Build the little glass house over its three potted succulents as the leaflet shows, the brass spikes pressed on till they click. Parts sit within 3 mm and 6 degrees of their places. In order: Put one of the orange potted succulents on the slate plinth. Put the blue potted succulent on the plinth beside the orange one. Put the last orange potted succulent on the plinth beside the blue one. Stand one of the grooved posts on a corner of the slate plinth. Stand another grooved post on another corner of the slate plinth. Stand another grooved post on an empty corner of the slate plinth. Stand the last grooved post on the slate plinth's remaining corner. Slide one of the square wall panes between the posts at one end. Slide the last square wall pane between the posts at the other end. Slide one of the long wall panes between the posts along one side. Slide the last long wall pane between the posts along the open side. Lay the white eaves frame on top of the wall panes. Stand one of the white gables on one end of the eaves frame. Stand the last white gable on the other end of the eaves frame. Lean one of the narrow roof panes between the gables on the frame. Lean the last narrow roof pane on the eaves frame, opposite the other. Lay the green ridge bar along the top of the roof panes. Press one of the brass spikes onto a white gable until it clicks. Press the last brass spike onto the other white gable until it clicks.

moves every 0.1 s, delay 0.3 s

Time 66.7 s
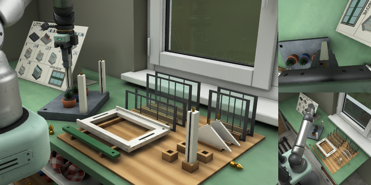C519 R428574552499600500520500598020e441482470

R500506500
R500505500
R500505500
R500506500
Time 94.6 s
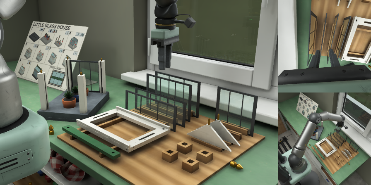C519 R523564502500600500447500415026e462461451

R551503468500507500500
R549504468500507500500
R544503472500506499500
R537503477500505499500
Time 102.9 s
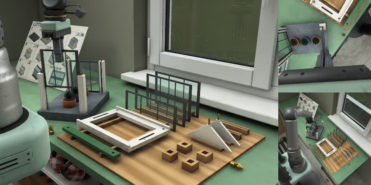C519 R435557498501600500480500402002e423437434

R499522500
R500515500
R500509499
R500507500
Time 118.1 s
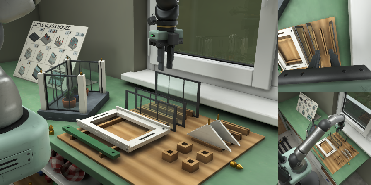C519 R523566508499600499579501562027e483465439

R514512498500497499500
R507508500500498499500
R502503500
hold
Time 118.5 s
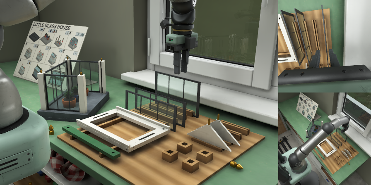C519 R535570507499600500573501569026e490472438

hold
hold
R500500500
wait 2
R501509500
R501518500
R500523500
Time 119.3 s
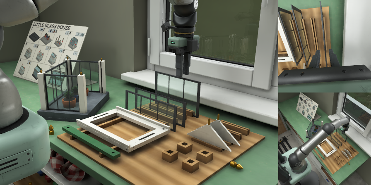C519 R536571507500600500572500570026e491474439

R500522500
R500517500
R500512500
hold
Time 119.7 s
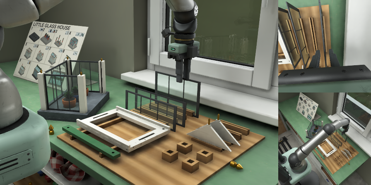C519 R536577507500600500572500570026e492477440

R500501500
R500500500500500500475
hold
hold
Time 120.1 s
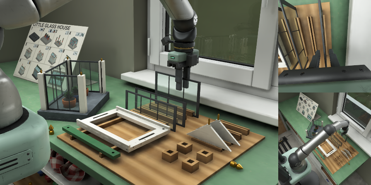C519 R536583507500600500572501570026e493480441

hold
hold
hold
R500488500
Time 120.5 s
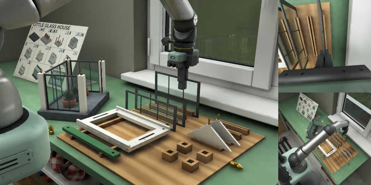C519 R536583507500600500572500570003e493480441

R498476500500501501500
R491466501500503501500
R483463502500506500500
R469464503500511500500
R457469503500515500500
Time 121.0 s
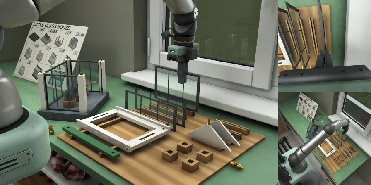C519 R536578507499600500572501569003e492477440

R450473504499517500500
R447474505499518500500
R446476505500519500500
R446477505500519501500
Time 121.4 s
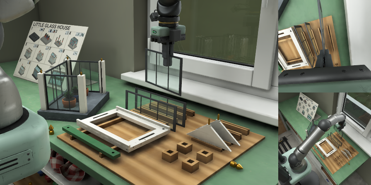C519 R520561508500600500584500554003e483463438

R446478505500519501500
R446478506500519500500
R445478506500519500500
R446479505500518501500
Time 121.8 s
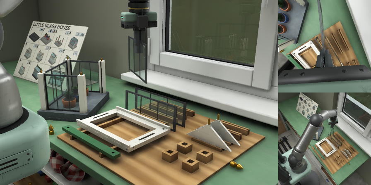C519 R496551510500600500596500528003e468450437

R453482503500516501500
R460485503500514500500
R466490503500512500500
R472495502500509501500
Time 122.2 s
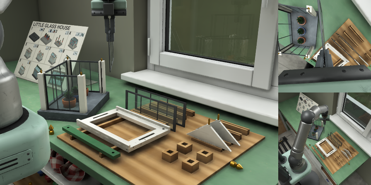C519 R472541512500600500600500500003e454442435

R480504501500507501500
R488511501500505500500
R494509501
hold
